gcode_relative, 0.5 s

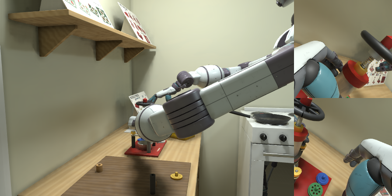R 756 -314 195, 17 4 -98, 96 22 17, 119, tips 21 -14 152, 30 130 154, 6 130 154. L 782 -128 151, -8 -94 -34, -100 8 -1, 68, tips 21 -14 153, 30 -102 155, 6 -103 155. Base. Camera 281 1089 457, 37 -92 -12, -93 -37 -1

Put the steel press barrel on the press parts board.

T2 G91 G1 X2.6 Y0.2 Z-0.3 A0.3 B0.0 C-19.6 S68.3
